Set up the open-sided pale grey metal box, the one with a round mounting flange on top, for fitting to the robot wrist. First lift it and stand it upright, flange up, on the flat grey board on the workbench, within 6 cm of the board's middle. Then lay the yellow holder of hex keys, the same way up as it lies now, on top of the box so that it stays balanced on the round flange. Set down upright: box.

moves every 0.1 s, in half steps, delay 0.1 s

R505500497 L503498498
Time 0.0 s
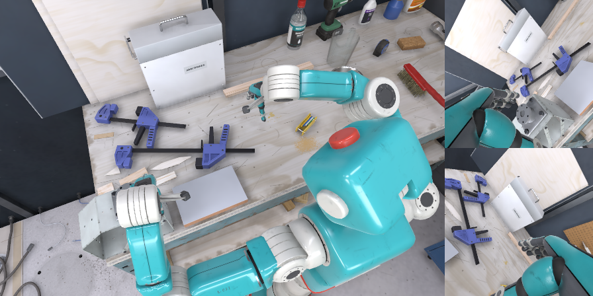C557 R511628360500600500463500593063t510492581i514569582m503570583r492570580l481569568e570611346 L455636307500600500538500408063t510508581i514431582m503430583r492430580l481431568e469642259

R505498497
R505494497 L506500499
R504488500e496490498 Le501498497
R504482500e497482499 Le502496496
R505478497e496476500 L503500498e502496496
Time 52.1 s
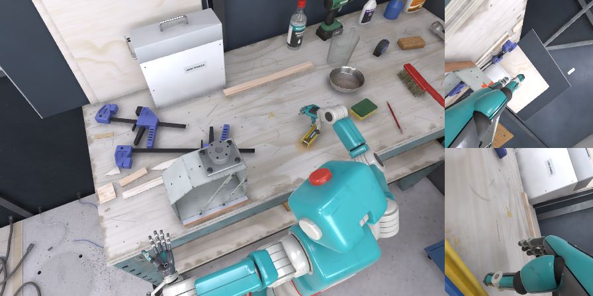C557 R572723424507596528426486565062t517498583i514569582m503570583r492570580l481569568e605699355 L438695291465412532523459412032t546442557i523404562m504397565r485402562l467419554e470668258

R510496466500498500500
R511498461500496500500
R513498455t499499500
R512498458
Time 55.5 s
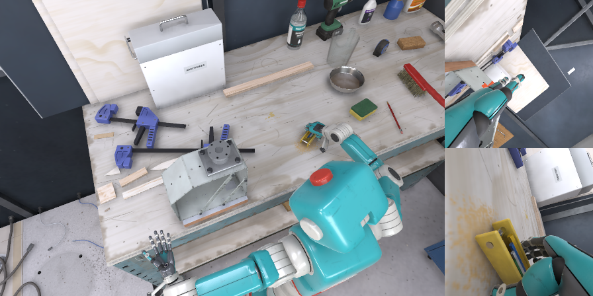C557 R576732410506596529425486565047t510502582i514558583m503559583r492559580l482560572e616706345 L438695291465412532523459412032t546442557i523404562m504397565r485402562l467419554e470668258

Ri500495500m500495500r500495500l500494500
Rt500503500i499500500m500495500r500495500l500495500
Rt500504500i500501500m500495500r500495500l500496500
Rm500495500r500495500l500495500
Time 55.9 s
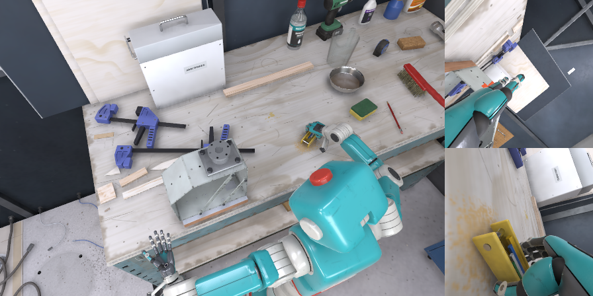C557 R575732410506596529425486565038t510506582i514555583m503553583r492554580l482553572e616706345 L438695291465412532523459412032t546442557i523404562m504397565r485402562l467419554e470668258

Rt500504500m500495500r500495500l500495500
Rt500500499i500499500m500499500r500499500l500498500
Rt500511499i500494500m500498499r500499500
Rt501522496i500488499m500496499r500497499
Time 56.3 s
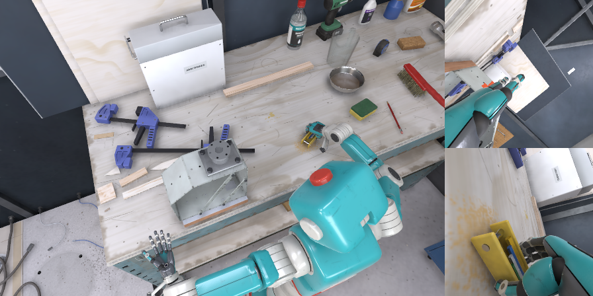C557 R576732410506596529425486565035t510507582i514554583m503551583r492552580l482549572e616706345 L438695291465412532523459412032t546442557i523404562m504397565r485402562l467419554e470668258

Rt502528493i500486498m500493498
Rt502525493m500492498r500495499
Rt502527491i499485497m500488497l500497500
hold
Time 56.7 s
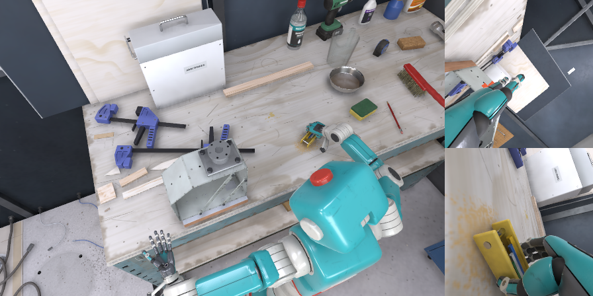C557 R576732410506596529425486565031t511510582i514551583m502552583r491552580l482549572e616706345 L438695291465412532523459412032t546442557i523404562m504397565r485402562l467419554e470668258

Rl500497500
hold
hold
R503496498
R503490498
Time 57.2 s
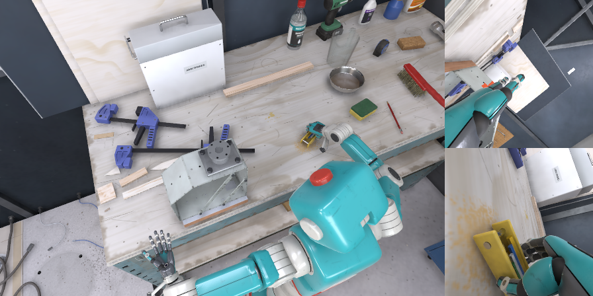C557 R576732410506596529425486565031t511510582i513551583m502551583r491551580l482546572e616706345 L438695291465412532523459412032t546442557i523404562m504397565r485402562l467419554e470668258

R503484498500500500500
R502480496t499527491
R502478496
R502478496
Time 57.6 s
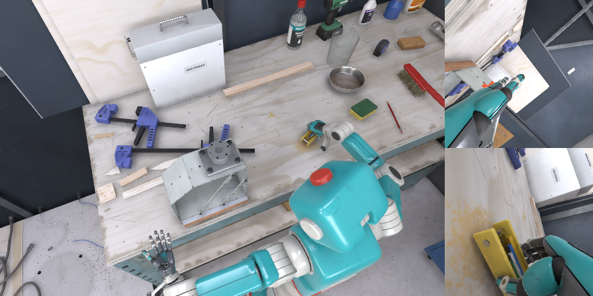C557 R576728410507596529425486565031t511510582i513551583m502550583r491551580l482546572e617705346 L438695292465412532523459412032t546442557i523404562m504397565r485402562l467419554e470668258

R502478499
R502478499
R502478499
R502480496
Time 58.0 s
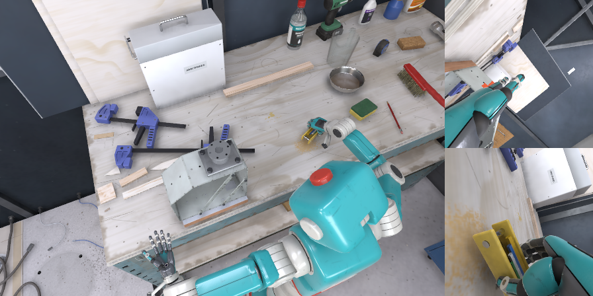C557 R576724410507596529425486565031t511510582i513551583m502550583r491551580l482546572e617703347 L438695292465412532523459412032t546442557i523404562m504397565r485402562l467419554e470668258

R502482496
R503486498t498527491m501490497r501496500
hold
hold
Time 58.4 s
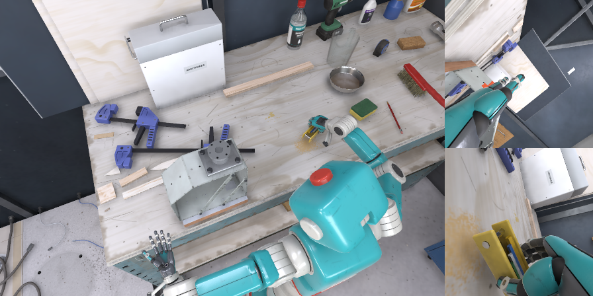C557 R576722410507596529425486565031t509510582i513550583m502551583r492551580l482546572e617702347 L438695291465412532523459412032t546442557i523404562m504397565r485402562l467419554e470668258

R501498497
hold
hold
R502496496 L503496498
R502486496e499486503 L503488498e500490500
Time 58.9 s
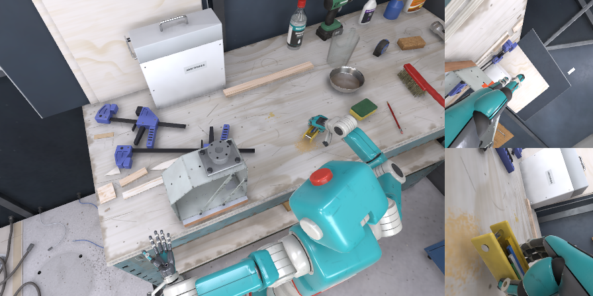C557 R576722410507596529425486565031t509510582i513550583m502551583r492552581l482546572e617702347 L438695292465412532523459412032t546442557i523404562m504397565r485402562l467419554e470667258

R503474498e497472502 L502476496e499478498
R502462499t502528491i500487497e494462501 L502462496e501466497
R501452497e495456503 L503452498e501456497
R502444496e496454505 L502444499e503448498
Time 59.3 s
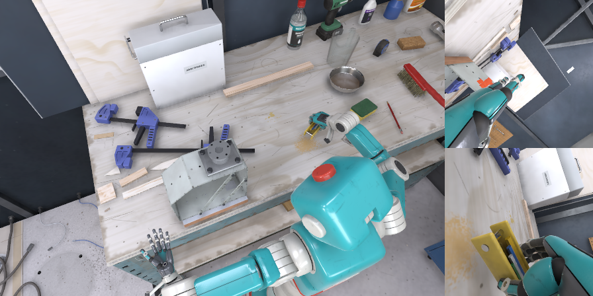C557 R576714410507596529425486565031t509510582i514550583m502551583r492551581l482546572e617695347 L438687291465412532523459412032t546442557i523404562m504397565r485402562l467419554e470660258

R503448498e495456503 L502448499e502452499
R502454499e495458503 L502454499e501458497
R501456497e495458503 L503458498e501460497
R502458496e496460500 L502460496e499462498
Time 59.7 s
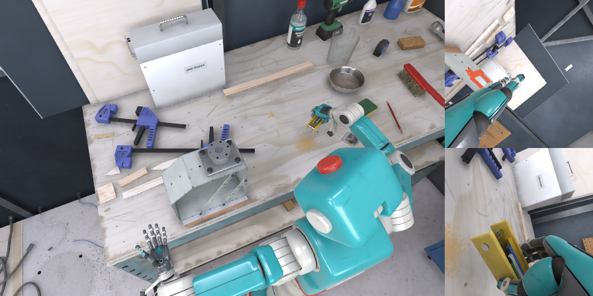C557 R576704410507596529425486565031t509510582i514550583m502551583r492551581l482546572e617686348 L438677292465412532523459412032t546442557i523404562m504397565r485402562l467419554e470651257

R502454496e496458500 L502454496e500458500
R503456498e497458502 L502456499e500460500
R503460498e495460503 L502460499e500464500
R503460498e494460501 L503460498e499464498
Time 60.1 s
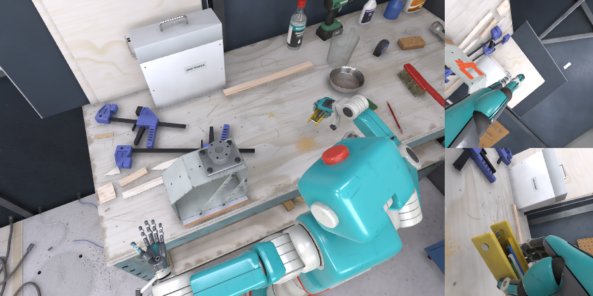C557 R576696410507596529425486564031t509510582i514550583m502551583r492551581l482546572e616677347 L438669292465412532523459412032t546442557i523404562m504397565r485402562l467419554e470642257

R501456497e494456501 L503456498e499458498
R502450496e497454502 L503452498e500456500
R502452496e497456502 L502454496e500458500
R503454498e495458503 L502456496e500460500
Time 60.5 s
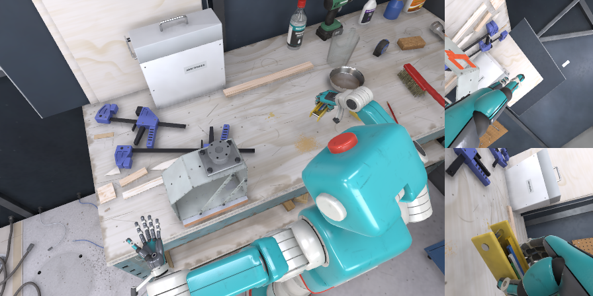C557 R576685410507596529425486565031t509510582i514550583m502551583r492551581l482546572e616668347 L438658291465412532523459412032t546442557i523404562m504397565r485402562l467419554e470633257

R503458498e495458503 L502458499e499462498
R503464498e496460500 L502464499e499468498
R502476496t503528491r500495499e495470499 L503476498e497478499
hold
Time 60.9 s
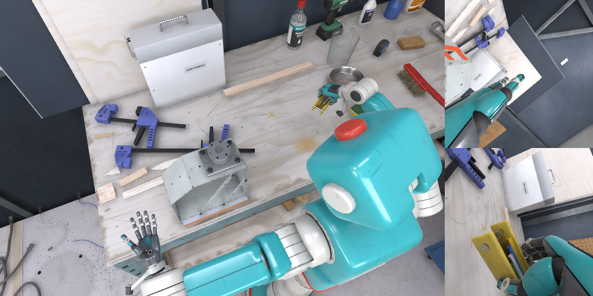C557 R576679410507596529425486565031t510510582i514550583m502551583r492551580l482546572e616660347 L438653292465412532523459412032t546442557i523404562m504397565r485402562l467419554e470626257

R501496497
hold
hold
hold
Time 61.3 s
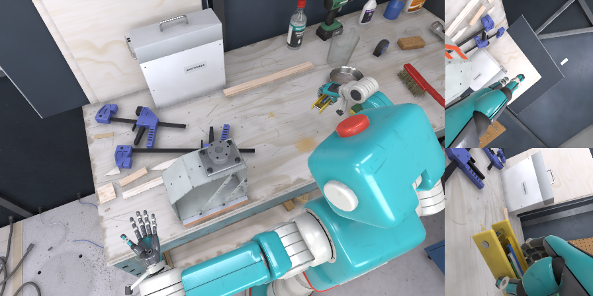C557 R576679410507596529425486565031t511509582i514550583m502550583r492550580l482546572e616660347 L438652292465412532523459412032t546442557i523404562m504397565r485402562l467419554e470626257

R500492496t500528491
R496488493500498500500
R490484492498496501500
R487480489
R483472487498496501500
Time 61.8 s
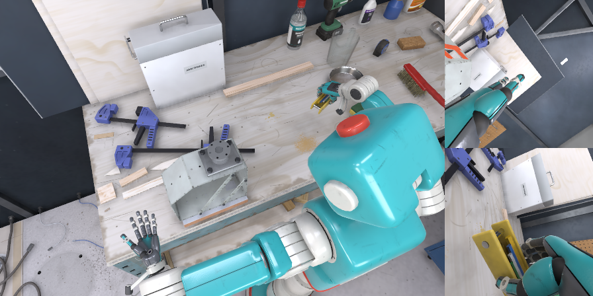C557 R574677410506596528424486563031t511509582i514550583m502550583r492551580l482546572e615660348 L438652291465412532523459412032t546442557i523404562m504397565r485402562l467419554e470626257

R479468484498494501500t499528491
R474464483498492501500
R470462481498492501500
R462458476498492501500
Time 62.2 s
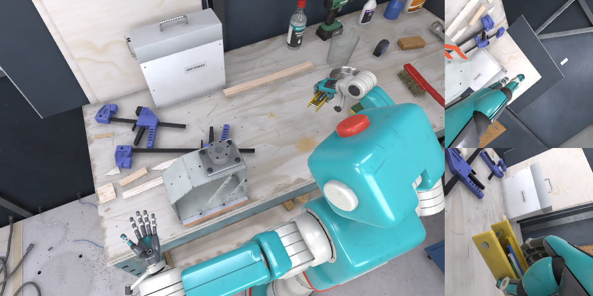C557 R568671407504596527421486560031t510509582i514550583m502550583r491551580l482546572e613658350 L438652292465412532523459412032t546442557i523404562m504397565r485402562l467419554e470626257

R459456473498490501500
R458456472498490501500
R458460472498490501500
R455464471498490501500
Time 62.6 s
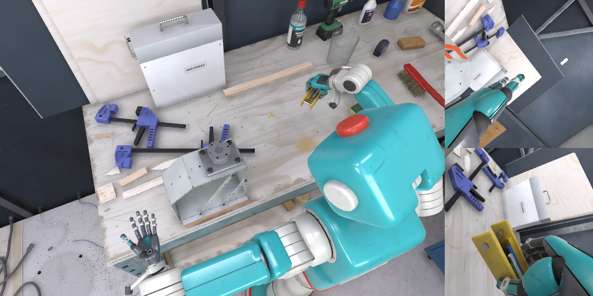C557 R559662402502597526417487555031t510509582i514550583m502550583r491551580l482546572e608655353 L438652292465412532523459412032t546442557i523404562m504397565r485402562l467419554e470626257

R457466470498490501500
R456470468498490501500
R456472468499488503500
R455474467499486503500
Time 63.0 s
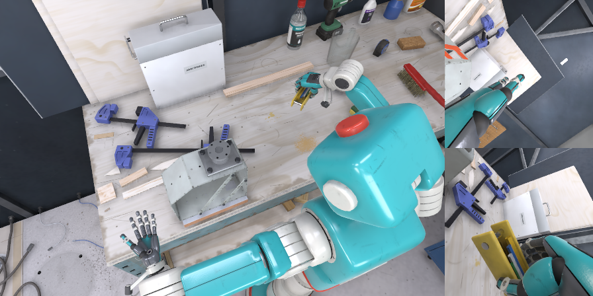C557 R549656396500597525414487549031t510509582i514550583m502550583r491551580l482546572e601653356 L438652291465412532523459412032t546442557i523404562m504397565r485402562l467419554e470626257

R453476465498484501500
R452478463500482500500
R454480462500482500500
R453480460500482500500 L503498498
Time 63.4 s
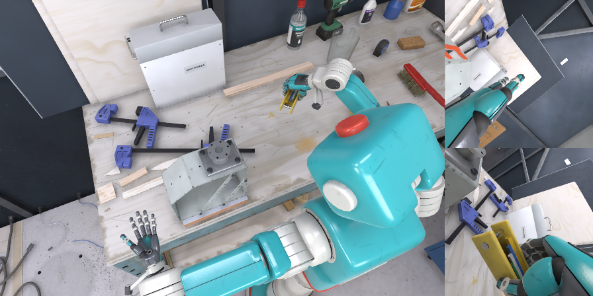C557 R538651389497597524408487538031t510509582i514550583m502550583r491551580l482546572e594651358 L438652291465412532523459412032t546442557i523404562m504397565r485402562l467419554e470626257

R453482460500482500500
R453486460500484500500
R453488460499484503500
R452490459499482503500
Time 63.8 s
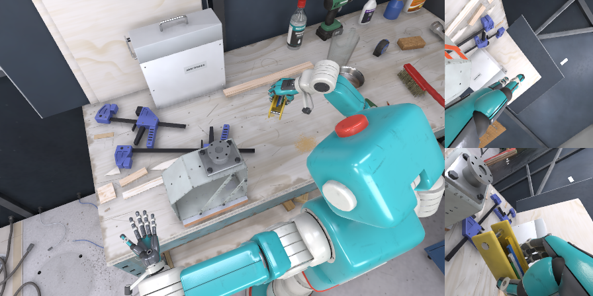C557 R527649381494597524404488527031t510509582i514550583m502550583r491551580l482546572e586649358 L438652291465412532523459412032t546442557i523404562m504397565r485402562l467419554e470625257

R452494459500482500500
R451498461500482500500
R451498461500484500500e463484496
R450498460500484500500e467480496
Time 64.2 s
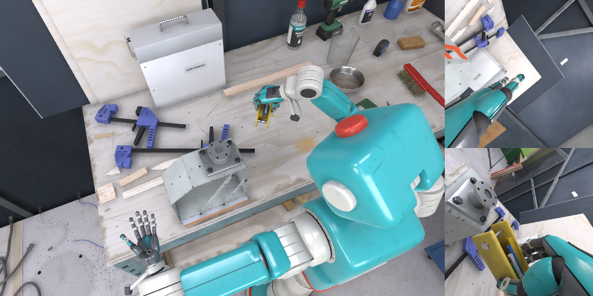C557 R516648373491597523402487514031t510509582i514550583m502550583r491551580l482546572e578647357 L438652291465412532523459412032t546442557i523404562m504397565r485402562l467419554e470625257

R450498460501484502500e464482494
R449500461501482502500
R449500461500482500500
R450500462498484501500
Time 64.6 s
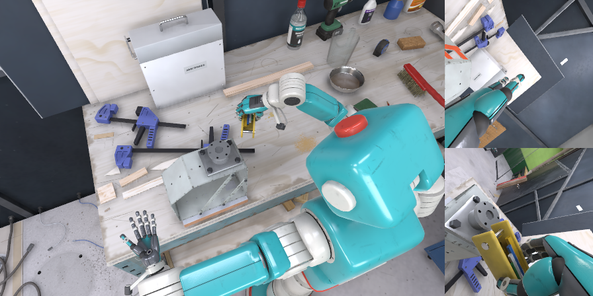C557 R505648366488597522401487502031t510509582i514550583m502550583r491551580l482546572e570645356 L438652291465412532523459412032t546442557i523404562m504397565r485402562l467419554e470625257

R452500463498484501500
R458500465501486502500
R463502469501486502500e471480487
R470506473500490500500e480476491
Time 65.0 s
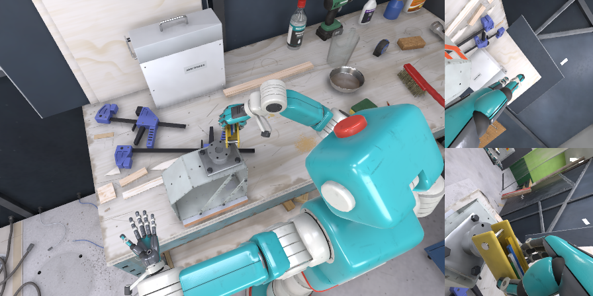C557 R494649358485597520401487491031t510509582i514550583m502550583r491551580l482546572e562642352 L438652291464412532523459412032t546442557i523404562m504397565r485402562l467419554e470625257

R476512479500494500500e483480491
R480514482e479490489
R485514486500498500500e485492490
R490510487e488496491
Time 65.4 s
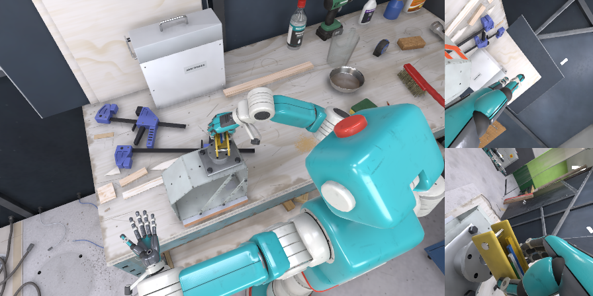C557 R488652355485597519402487487031t510509582i514550583m502550583r491551580l482546572e560639351 L438653291465412532523459412032t546442557i523404562m504397565r485402562l467419554e470625257

R495506491500498500500e491494493
R500504496e495494496
hold
R505498497
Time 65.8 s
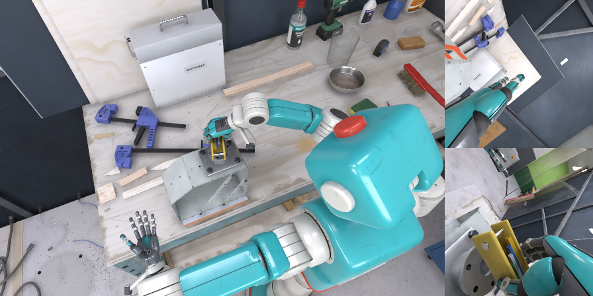C557 R486653354485597519402487486031t510509582i514550583m502550583r491551580l482546572e559639351 L438652291465412532523459412032t546442557i523404562m504397565r485402562l467419554e470625257

hold
hold
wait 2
R508498498
hold
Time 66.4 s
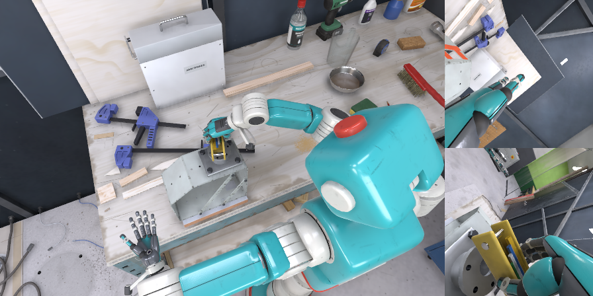C557 R486653353485597519402487486031t510509582i514550583m502550583r491551580l482546572e559639351 L438652291465412532523459412032t546442557i523404562m504397565r485402562l467419554e470625257

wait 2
R505498497
R507500496
R507504496e498492501
R505506497e503494501
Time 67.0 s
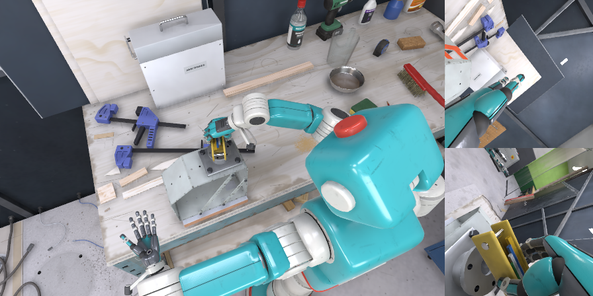C557 R486654353485597519402487486031t510509582i514550583m502550583r491551580l482546572e560638351 L438652291465412532523459412032t546442557i523404562m504397565r485402562l467419554e470625257

R505508497t499528491e500494500
R504510495502500499500e499496498
R504510495e499496498
R507510496e497498499
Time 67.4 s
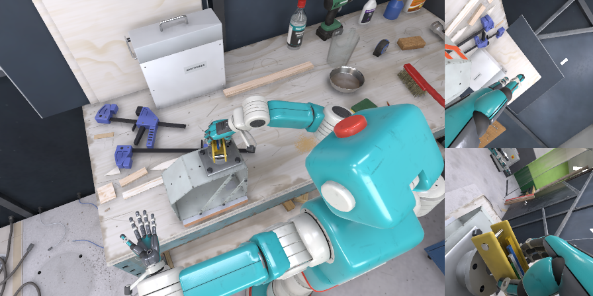C557 R486656353485597520402488486031t509510582i514550583m502550583r491551580l482546572e560638352 L438652291465412532523459412032t546442557i523404562m504397565r485402562l467419554e470625257

R507510496e500498500
R505510497502500499500e499496498
Re493492497
R504502495
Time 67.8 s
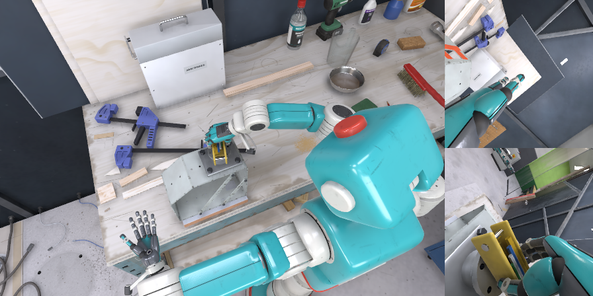C557 R486659353486597521402489486031t509510582i514550583m502550583r491551580l482546572e561637352 L438652291465412532523459412032t546442557i523404562m504397565r485402562l467419554e470625257

hold
hold
hold
R506498499t500515498i500493499m501495499r500498500
Rt501500500i500499500m500499500r500499500
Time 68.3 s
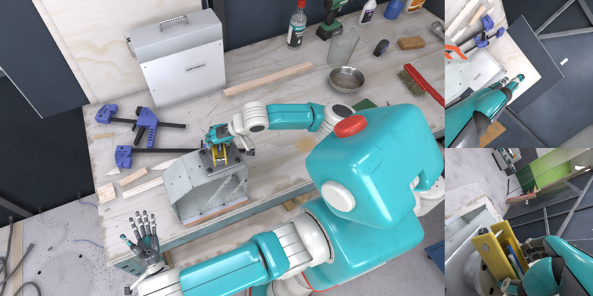C557 R486659353486597521402489486031t509509582i514550583m502550583r491551580l482546572e561637352 L438652291465412532523459412032t546442557i523404562m504397565r485402562l467419554e470625257

Rt500498500i500502500m500502500r500502500l500502500
Rt500497499i500505500m500505500r500505500l500505500
Rt500491499i500511500m500511500r500511500l500512500
Rt500484499i500516500m500515500r500515500l499517497
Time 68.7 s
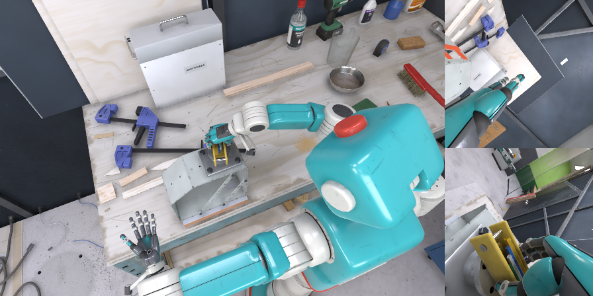C557 R486659353486597521402489486038t509506582i514554583m503554583r491554580l482549572e561637352 L438652291465412532523459412032t546442557i523404562m504397565r485402562l467419554e470625257

Rt501488500i500512500r500511500l500514497
Rt501495500
hold
Rl500502499
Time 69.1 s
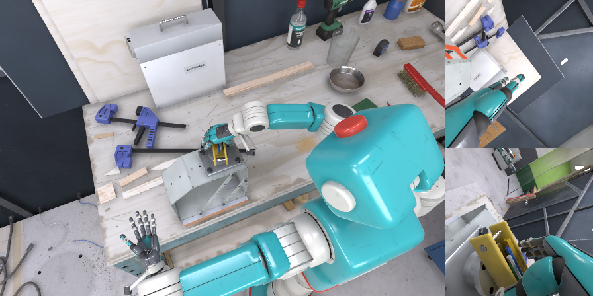C557 R486659353486597521402489486063t510494582i514567583m502567583r491567581l481567569e561637352 L438652291465412532523459412032t546442557i523404562m504397565r485402562l467419554e470625257

Rt500501500
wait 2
R503492498t500498499i500502499m500503499r500503500l500502499e496486498
R503484498m500503500e497476499
R505476497t500498500m500502500e493472497
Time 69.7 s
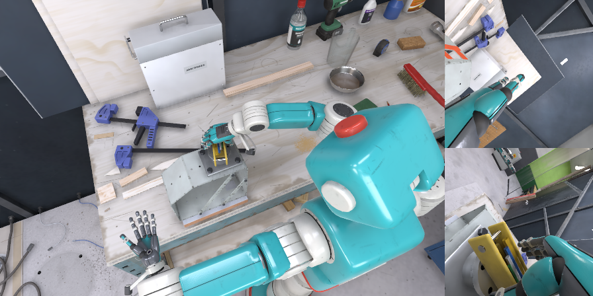C557 R486657353486597521402489486063t510493581i514568582m502569583r491570581l481568568e561634352 L438652291465412532523459412032t546442557i523404562m504397565r485402562l467419554e470625257

R506470499e495470496
R506464499e497464495
R506460499e496464493
R512460500e497470495
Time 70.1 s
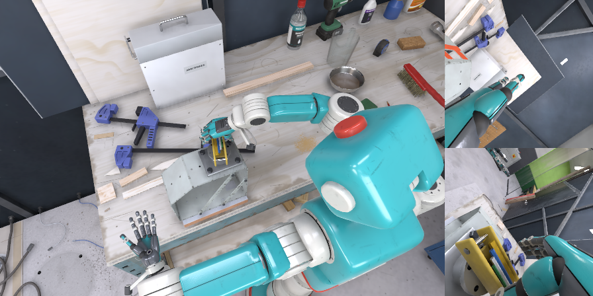C557 R486650353486597521402489486063t510492581i514569582m502570583r491570581l481569568e562627352 L438652291465412532523459412032t546442557i523404562m504397565r485402562l467419554e470625257

R521460504
R542460512
R562466521
R568480525500506500500
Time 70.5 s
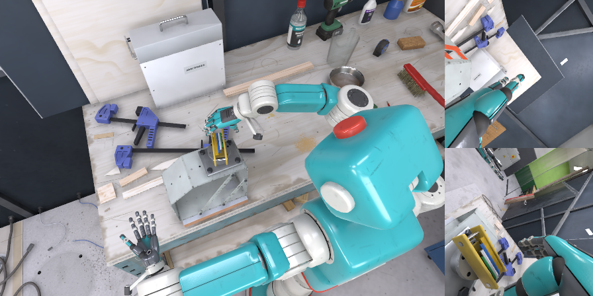C557 R493643356486597521402489486063t510492581i514569582m502570583r491570581l481569568e568624355 L438652291465412532523459412032t546442557i523404562m504397565r485402562l467419554e470625257

R565492524500514500500
R563496523500518500500
R562498521500518500500
R562498521500518500500
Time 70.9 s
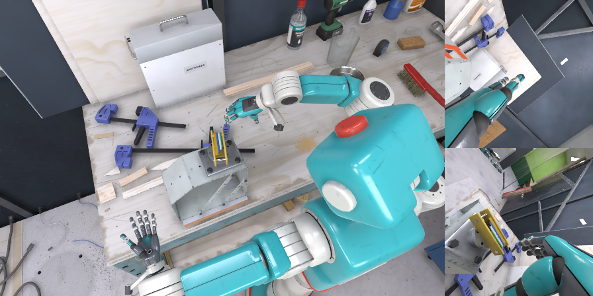C557 R506642361488597522401488497063t510492581i514569582m502570583r491570581l481569568e579624358 L438652291465412532523459412032t546442557i523404562m504397565r485402562l467419554e470625257

R563498520500518500500e555496507 L503498498
R565498524500518500500
R568500525500518500500
R569500526500518500500
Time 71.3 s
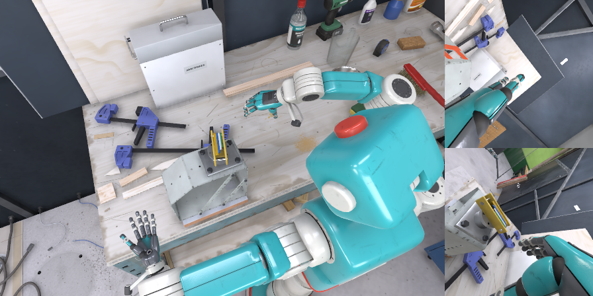C557 R519642366491597523401488510063t510492581i514569582m502570583r491570581l481569568e592623359 L438652291465412532523459412032t546442557i523404562m504397565r485402562l467419554e470625257

R567500527500518500500
R564500525500518500500
R558500524500516500500
R552498520500512500500
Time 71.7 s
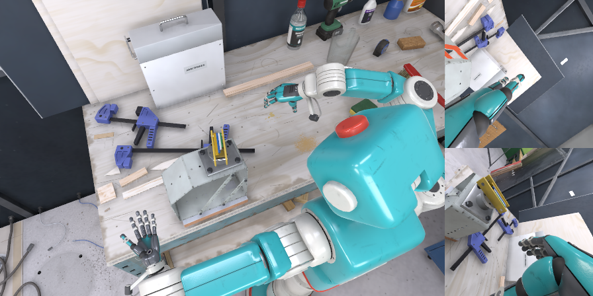C557 R532642372494597524403488522063t510492581i514569582m502570583r491570581l481569568e603625358 L438652291465412532523459412032t546442557i523404562m504397565r485402562l467419554e470625257

R546498519500510500500
R540500516500510500500
R533500513500508500500
R527500510500506500500
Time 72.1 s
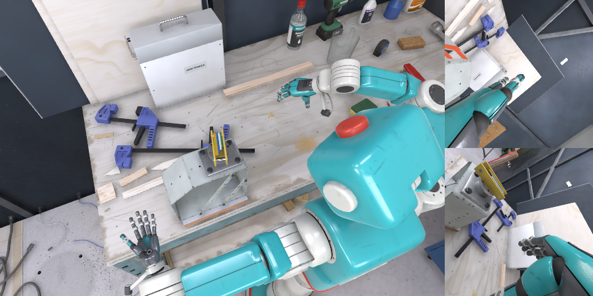C557 R540642376495597525405488529063t510492581i514569582m502570583r491570581l481569568e609626356 L438652291465412532523459412032t546442557i523404562m504397565r485402562l467419554e470625257

R520498507500504500500
R513498502
hold
R503500498
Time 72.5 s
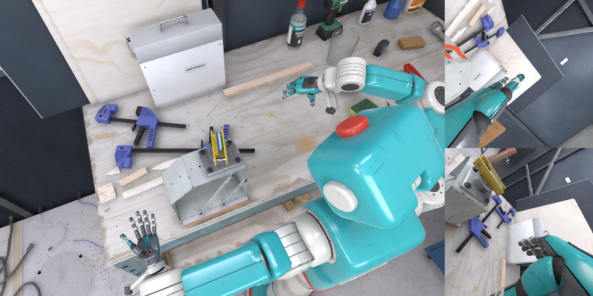C557 R542642377496597525406488531063t510492581i514569582m502570583r491570581l481569568e611626356 L438652291465412532523459412032t546442557i523404562m504397565r485402562l467419554e470626257

hold
hold
hold
hold
